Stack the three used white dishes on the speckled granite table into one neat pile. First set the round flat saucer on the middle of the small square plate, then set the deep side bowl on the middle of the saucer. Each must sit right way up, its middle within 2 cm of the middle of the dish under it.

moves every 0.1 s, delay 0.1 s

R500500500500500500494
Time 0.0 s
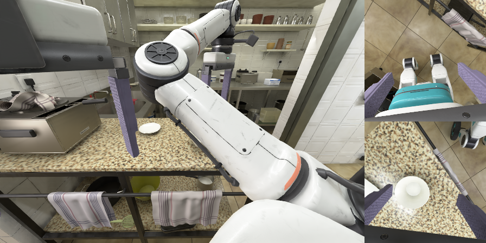C527 R529544363500600500431500428128e490510308 L466539277500600500569500572128e419501227

R498502502501498500500 L497497495e497496493
R494505505503495501484e497498494 L492492486e494490483
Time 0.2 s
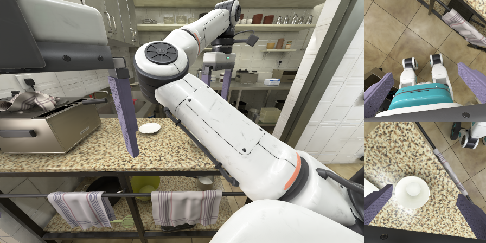C527 R529544363500600500431500427128e490510308 L466539277500600500569500572128e419501227

R489509509505492501500e495496488 L486487477e491483470
R485512513507488501475e493495485 L482483470e491477459
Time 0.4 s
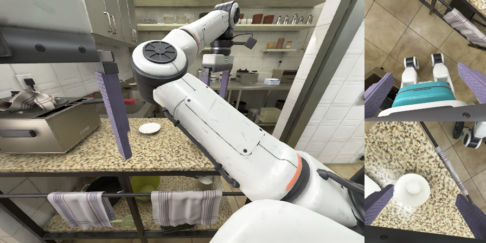C527 R527546364499600503435502424114e489510307 L464536273500600500569500572128e418499223

R483515516508486501500e492498485 L480481467e494476453
R482516517509485502500 L480481466e497478452
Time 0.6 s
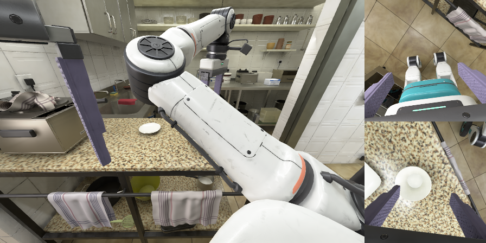C527 R524549368498600508443505418099e488509304 L460533266500600500569500572128e416495215

R486512513507488502500e491508494 L486486475e500485464
R494505506e493513502 L494493489
